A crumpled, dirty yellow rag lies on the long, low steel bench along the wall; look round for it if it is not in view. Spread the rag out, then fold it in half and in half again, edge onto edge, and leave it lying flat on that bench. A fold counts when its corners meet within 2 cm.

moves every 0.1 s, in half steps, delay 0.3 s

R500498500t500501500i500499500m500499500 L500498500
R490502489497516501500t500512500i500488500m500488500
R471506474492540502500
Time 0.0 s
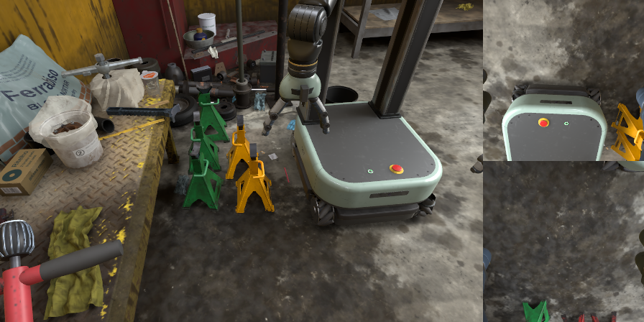C543 R528607395500600500600500508126t500425646i512574647m488574647e539533414 L624597349500600500400500492126t500575645i512426647m488426647e630528372

R468508472491546504500t500511499i500489499m500489499
R477504480t500507499i500490499m500490499
R491500492496514502500t500506500i500489500m500489500
Rt500506500i500488500m500488500
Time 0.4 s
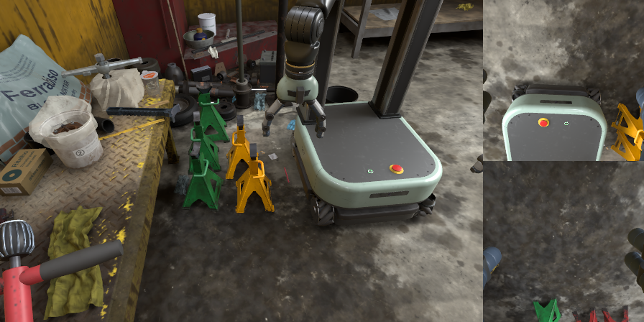C543 R525608393499600498600501495109t500436646i512562647m488562647e538534413 L624597349500600500400500492126t500575645i512426647m488426647e630528372

R500498500t500506500i500495500m500495500
Rt500507500i500495500m500495500
Rt500508500i500497500m500497500
Rt500500501i500496500m500496500
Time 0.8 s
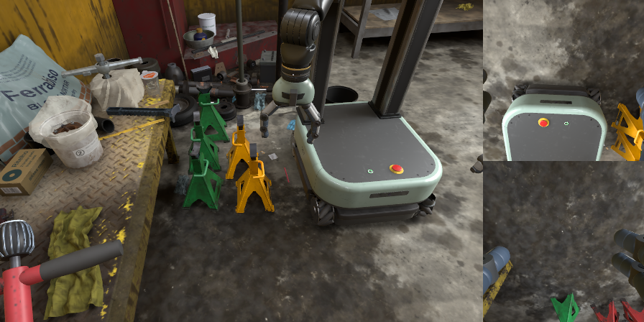C543 R523608391498600496599502486089t500444646i512550647m488550647e536535412 L624597349500600500400500492126t500575645i512426647m488426647e630528372

Rt500509501i500488500m500488500
Rt500503500i500499500m500499500
Ri500498500m500498500
Ri500505500m500505500
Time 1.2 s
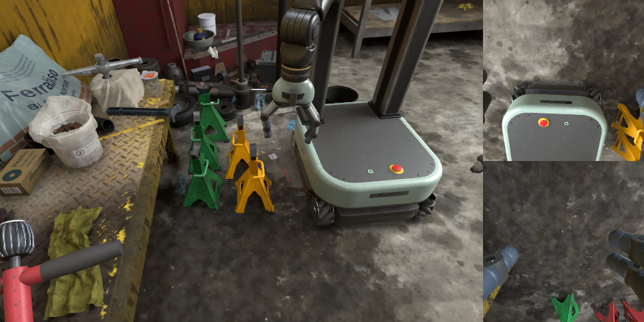C543 R523609391498600495599502486080t500449646i512546647m488546647e536535412 L624597349500600500400500492126t500575645i512426647m488426647e630528372

hold
hold
hold
R498498499500504500500
R483502485495524501500
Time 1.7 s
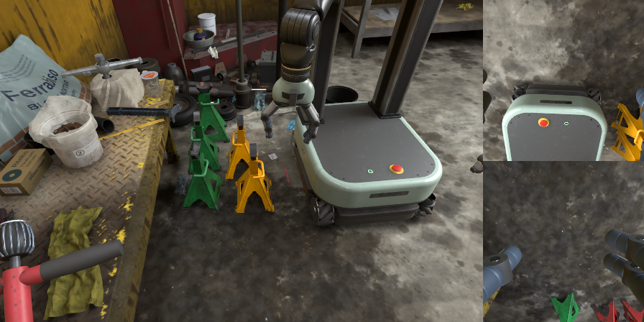C543 R523609391498600495599502486075t500453646i512545647m488545647e536535412 L624597349500600500400500492126t500575645i512426647m488426647e630528372

R463506472489548503500
R445510459483568502500
R435510453481582501500
R428510449477590500500
R422508447475596499500
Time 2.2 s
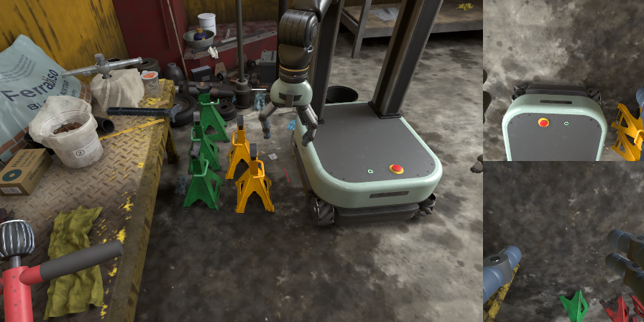C543 R521609389496600493597502474076t500453646i512546647m488546647e535535412 L624597349500600500400500492126t500575645i512426647m488426647e630528372

R415508448471600497500
R409508449468604495500
R402506450466606491500
R399504450462608489500
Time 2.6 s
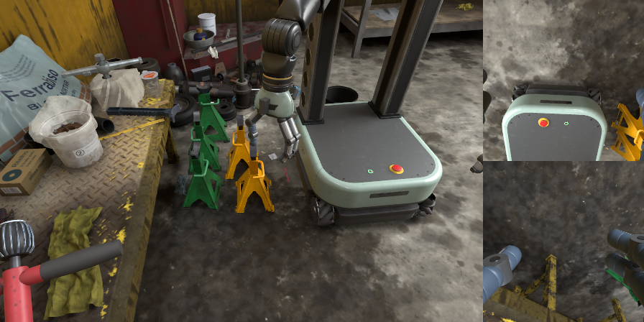C543 R509611381491598484573496431076t500453646i512546647m488546647e527538408 L624597349500600500400500492126t500575645i512426647m488426647e630528372

R394502452459610487500
R391500457455612485500
R387498459452612483500
R384496465449610480500
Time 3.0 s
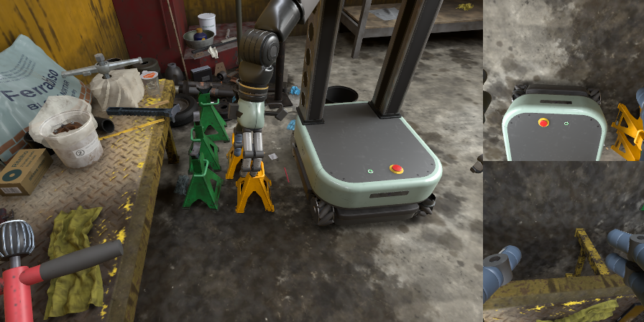C543 R493612372483595474520478405076t500453646i512546647m488546647e518542405 L624597349500600500400500492126t500575645i512426647m488426647e630528372

R382494468448608479500
R382492473444606477500
R381488477442604476500
R382486480440600476500
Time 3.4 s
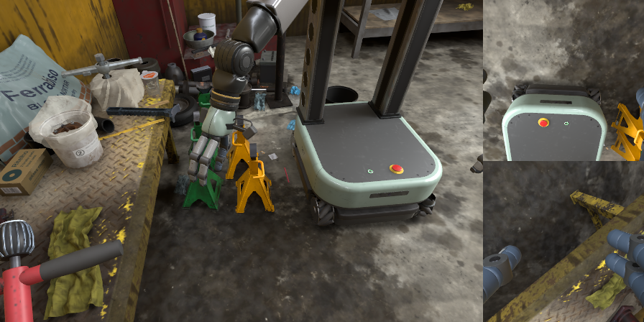C543 R474612365471589465458455421076t500453646i512546647m488546647e506546402 L624597349500600500400500492126t500575645i512426647m488426647e630528372

R384484485438596475500
R386484489438592475500
R389484495438586475500
R394484498438580475500
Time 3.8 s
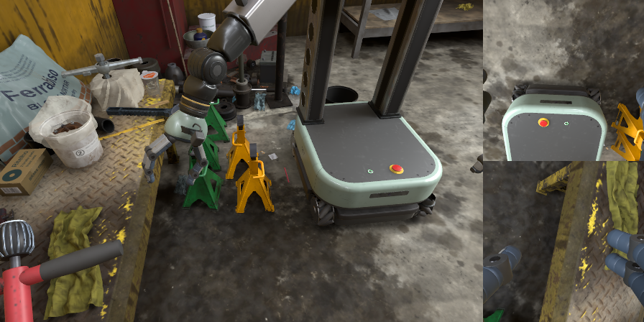C543 R453611360460581458418447477076t500453646i512546647m488546647e494550401 L624597349500600500400500492126t500575645i512426647m488426647e630528372

R399482503440574476500
R405482505441570477500
R413482507445564479500
R422484507448554481500
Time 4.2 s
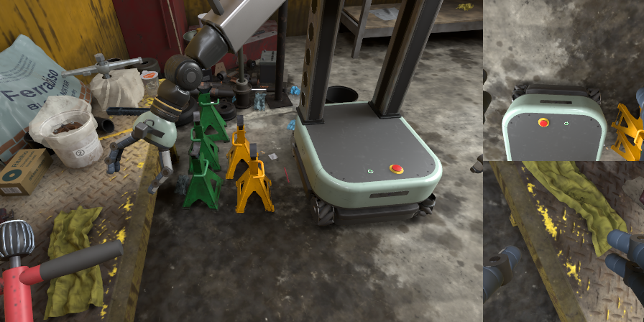C543 R434609359448572454415463538076t500453646i512546647m488546647e483553401 L624597349500600500400500492126t500575645i512426647m488426647e630528372

R446488505463536488500
R472492504481520493500
hold
hold
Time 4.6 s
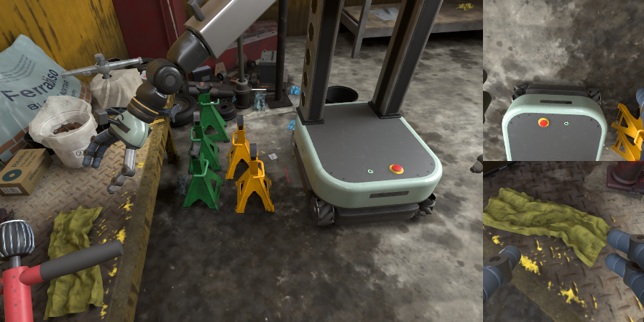C543 R418606359439564453434492574076t500453646i512546647m488546647e474555401 L624597349500600500400500492126t500575645i512426647m488426647e630528372

hold
hold
L502500501
L502502501
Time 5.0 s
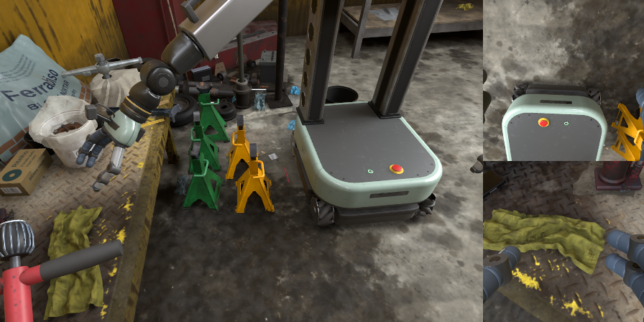C543 R415605360437562453440500580076t500453646i512546647m488546647e472556401 L624597349500600500400500492126t500575645i512426647m488426647e630528372

L502504501
Re502502501 L501508498e499510497
R500496500 L501510498
Re502502501 L501514498e501518498
Re502502501 L502516501e500518500
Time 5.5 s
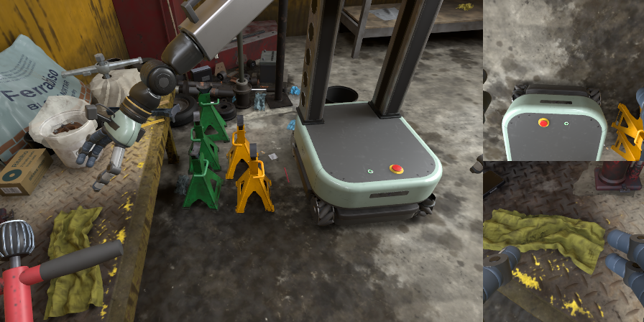C543 R415605360437562453440500580076t500453646i512546647m488546647e472556401 L624597349500600500400500492126t500575645i512426647m488426647e630528372

L502522501
Re502502501 L502524501e500526500
Re502502501 L500526500e500528500
Re503506502 L500532500e498534499
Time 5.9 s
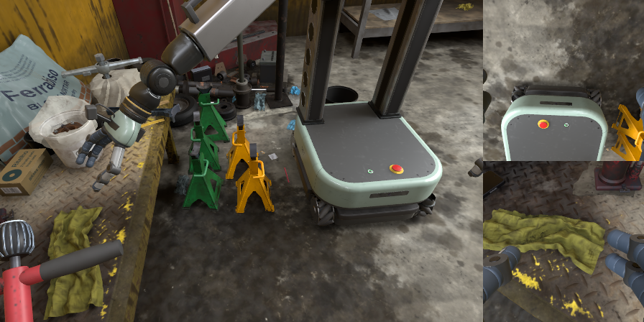C543 R415605360437562453440500580076t500453646i512546647m488546647e472556401 L624599349500600500400500492126t500575645i512426647m488426647e630531372

Re503504502 L500532500e498536499
Re503506502 L502536501e500538500
Re503504502 L502538501e503542499
Re503504502 L503540499e501544498
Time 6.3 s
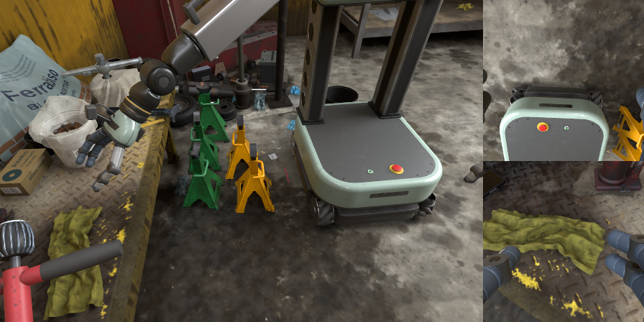C543 R415605360437562453440500580076t500453646i512546647m488546647e472557402 L624604349500600500400500492126t500575645i512426647m488426647e630535372

Re503506502 L501544498e498548499
Re503506502 L500546500e498548499
Re503506502 L500548500e498550499
Re502508501 L500552500e500552500
